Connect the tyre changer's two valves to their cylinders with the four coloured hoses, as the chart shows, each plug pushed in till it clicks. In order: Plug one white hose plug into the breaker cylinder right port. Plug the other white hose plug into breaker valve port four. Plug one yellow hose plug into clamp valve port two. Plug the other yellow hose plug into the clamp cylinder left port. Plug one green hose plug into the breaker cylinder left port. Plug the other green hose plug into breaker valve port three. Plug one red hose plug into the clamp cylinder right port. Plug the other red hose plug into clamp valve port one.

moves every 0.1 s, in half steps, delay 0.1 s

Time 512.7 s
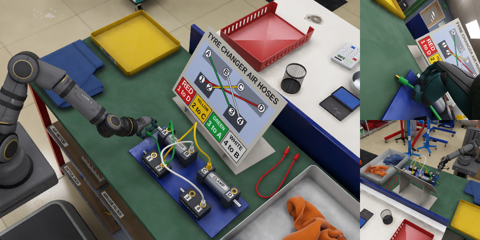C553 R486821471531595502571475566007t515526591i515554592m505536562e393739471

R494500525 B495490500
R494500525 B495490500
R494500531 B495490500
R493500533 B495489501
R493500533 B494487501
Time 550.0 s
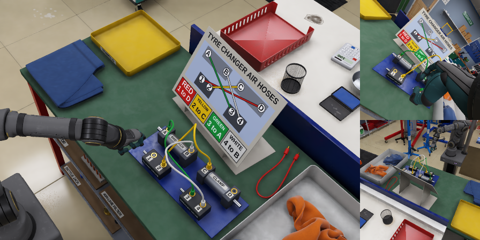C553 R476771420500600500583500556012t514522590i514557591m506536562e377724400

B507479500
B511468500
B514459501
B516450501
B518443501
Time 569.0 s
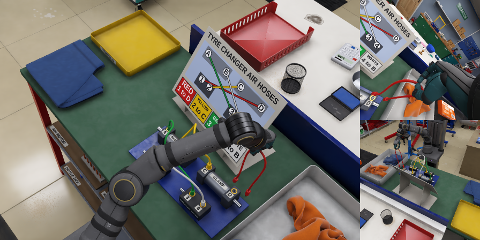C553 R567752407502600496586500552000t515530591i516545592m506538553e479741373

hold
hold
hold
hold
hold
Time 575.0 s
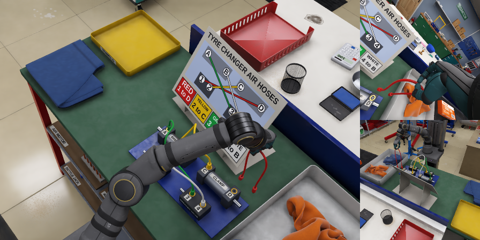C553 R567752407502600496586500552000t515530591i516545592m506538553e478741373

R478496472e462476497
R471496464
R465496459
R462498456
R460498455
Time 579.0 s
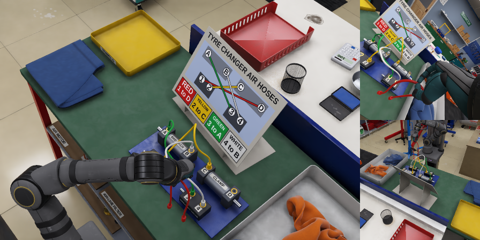C553 R512754384500600500580500560000t515530591i516545592m506538553e421739369

hold
hold
hold
hold
hold
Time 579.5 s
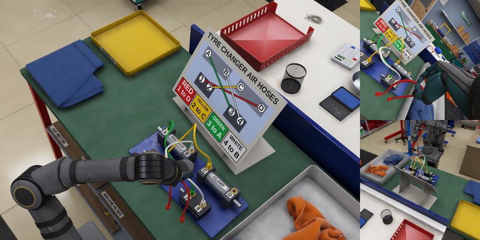C553 R512754384500600500580500560000t515530591i516545592m506538553e421739369

hold
hold
hold
hold
hold
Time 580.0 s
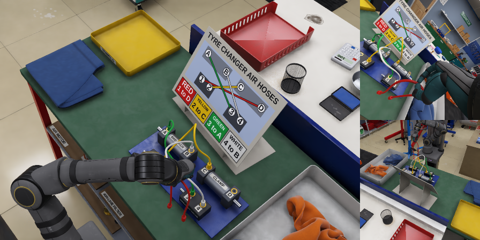C553 R512754384500600500580500560000t515530591i516545592m506538553e421739369

hold
hold
hold
hold
hold
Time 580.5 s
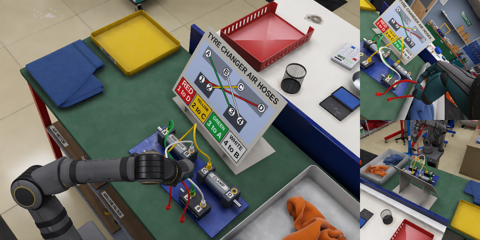C553 R512754384500600500580500560000t515530591i516545592m506538553e421739369

hold
hold
hold
hold
hold
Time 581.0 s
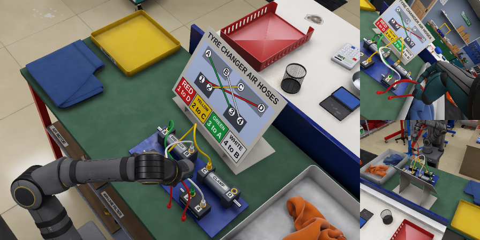C553 R512754384500600500580500560000t515530591i516545592m506538553e421739369

hold
hold
hold
hold
hold
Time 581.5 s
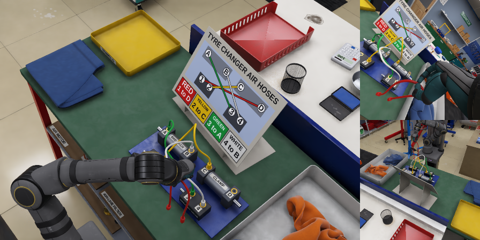C553 R512754384500600500580500560000t515530591i516545592m506538553e421739369

hold
B500503500
B499510500
B498519500
B497529499
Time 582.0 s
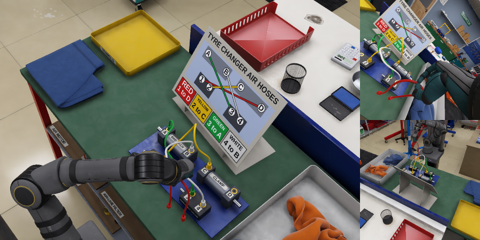C553 R511754385499600500580500560000t515530591i516545592m506538553e420739371

B497538499
R500500503 B496546499
B495553499
B495559499
B494564499
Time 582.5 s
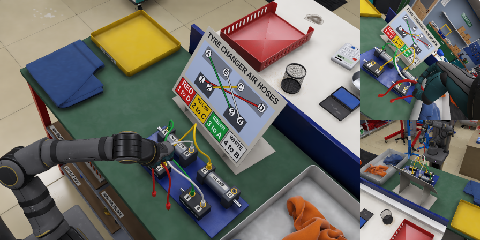C553 R496754400499600500580500559000t515530591i516545592m506538553e406739385

B494567498
B494570498
B494572498
B493572499
B493570499
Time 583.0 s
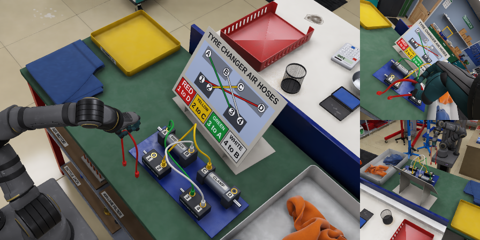C553 R472754425499600500581500559000t515530591i516545592m506538553e381739411

B494568499
B495564498
B495559498
B495553499
B496546499
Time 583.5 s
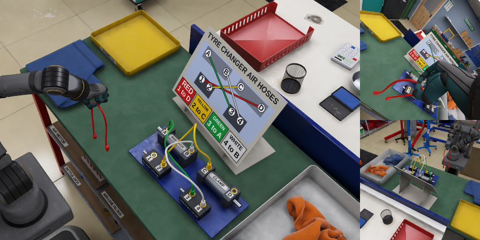C553 R447754450500600500581500559000t515530591i516545592m506538553e357739436

B497538499
B497529499
B498520500
B499510500
hold
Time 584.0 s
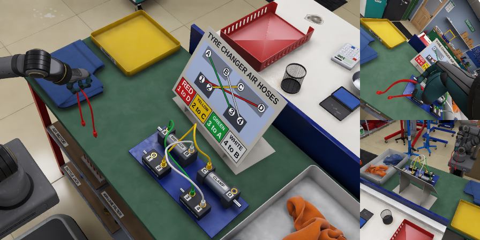C553 R434754462500600500581500558000t515530591i516545592m506538553e344738449

hold
hold
hold
hold
hold
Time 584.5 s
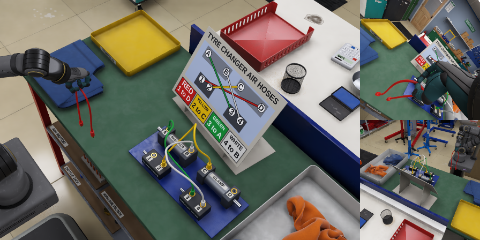C553 R434754463500600500581500558000t515530591i516545592m506538553e343739450

hold
hold
hold
hold
hold
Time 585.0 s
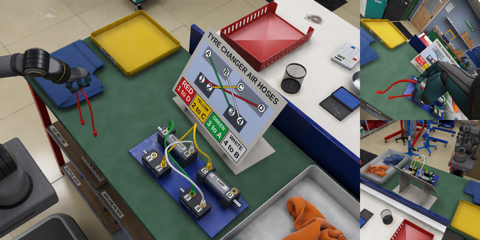C553 R434754463500600500581500558000t515530591i516545592m506538553e343739450

hold
hold
hold
hold
hold
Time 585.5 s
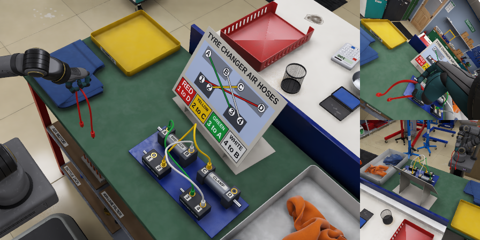C553 R434754463500600500581500558000t515530591i516545592m506538553e344739450

hold
hold
hold
hold
hold
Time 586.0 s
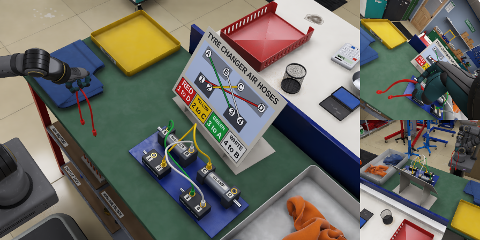C553 R434754463500600500581500558000t515530591i516545592m506538553e344739450

hold
hold
hold
hold
hold
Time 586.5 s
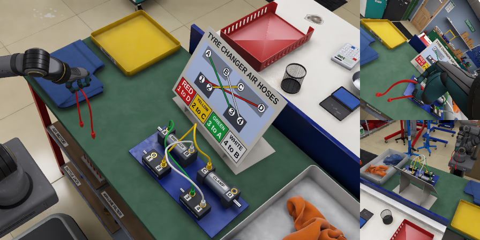C553 R434754463500600500581500558000t515530591i516545592m506538553e344739450

hold
hold
hold
hold
hold
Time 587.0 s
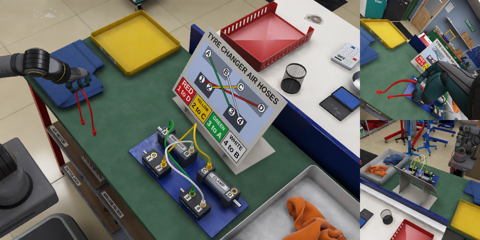C553 R434754463500600500581500558000t515530591i516545592m506538553e344739450

hold
hold
hold
hold
hold
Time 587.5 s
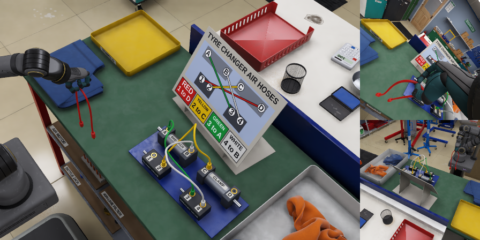C553 R434754463500600500581500558000t515530591i516545592m506538553e344739450

hold
hold
hold
hold
hold
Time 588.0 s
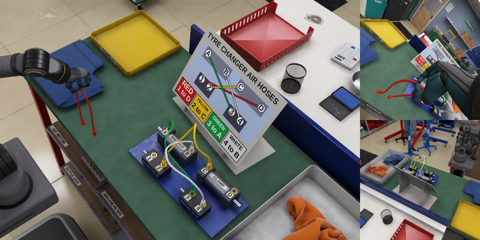C553 R434754463500600500581500558000t515530591i516545592m506538553e344739450

hold
hold
hold
hold
hold
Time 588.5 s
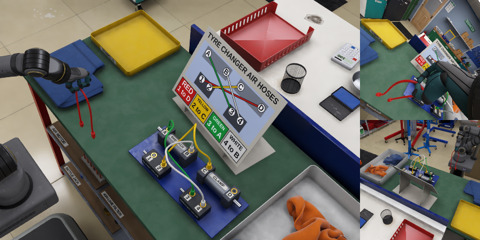C553 R434754463500600500581500558000t515530591i516545592m506538553e344739450

hold
hold
hold
hold
hold
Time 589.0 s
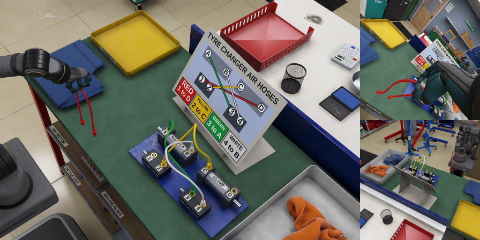C553 R434754463500600500581500558000t515530591i516545592m506538553e344739450

hold
hold
hold
hold
R507500509500498500500
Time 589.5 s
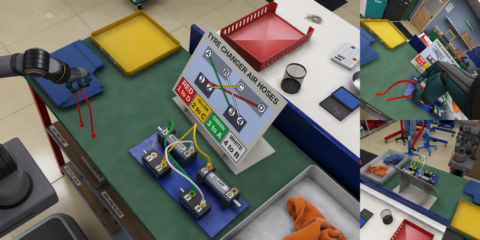C553 R434754463500600500581500558000t515530591i516545592m506538553e344739450

R515500522500494500500
R524502540500490500500
R532504554500486500500
R536508566500484500500
R537510573500482500500
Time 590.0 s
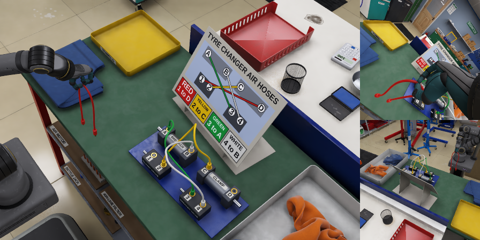C553 R438755469499600499578501562000t515530591i516545592m506538553e347736449

R537512576502482499500
R538512577502480499500
R537512576503480500500
R537510573503480500500
R537512570503482500500
